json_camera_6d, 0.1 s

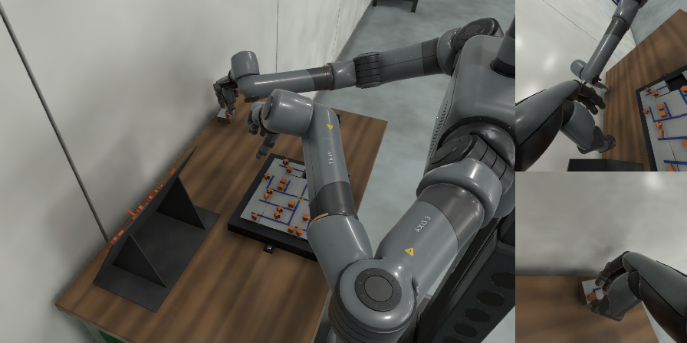R -98 -212 1310, 1 71 71, -48 -62 62, 26, tips 17 26 123, 25 68 124, 6 68 125, -13 41 67. L 6 -69 920, -30 59 75, 2 79 -61, 52, tips 17 -13 124, 27 -81 125, 6 -81 125, -13 -40 66. Base. Camera 836, -1 -71 -70
{"right": {"position": [-0.098, -0.212, 1.310], "rotation": [-0.878, 0.342, -0.334, -0.478, -0.618, 0.624], "gripper": 0.026, "thumb": [0.017, 0.026, 0.123], "index": [0.025, 0.068, 0.124], "middle": [0.006, 0.068, 0.125], "ring": [-0.013, 0.041, 0.067]}, "left": {"position": [0.006, -0.069, 0.920], "rotation": [0.954, 0.168, 0.249, 0.021, 0.791, -0.612], "gripper": 0.052, "thumb": [0.017, -0.013, 0.124], "index": [0.027, -0.081, 0.125], "middle": [0.006, -0.081, 0.125], "ring": [-0.013, -0.040, 0.066]}, "base": [0.000, 0.000, 0.000]}

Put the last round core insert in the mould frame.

{"right": {"position": [-0.098, -0.208, 1.316], "rotation": [-0.878, 0.341, -0.335, -0.478, -0.617, 0.625], "gripper": 0.026, "thumb": [0.017, 0.026, 0.123], "index": [0.025, 0.068, 0.125], "middle": [0.006, 0.068, 0.125], "ring": [-0.013, 0.040, 0.068]}, "left": {"position": [-0.018, -0.071, 0.893], "rotation": [0.900, -0.057, 0.431, 0.332, 0.731, -0.597], "gripper": 0.052, "thumb": [0.017, -0.013, 0.124], "index": [0.027, -0.081, 0.125], "middle": [0.006, -0.082, 0.125], "ring": [-0.013, -0.040, 0.067]}, "base": [0.000, 0.000, 0.000]}
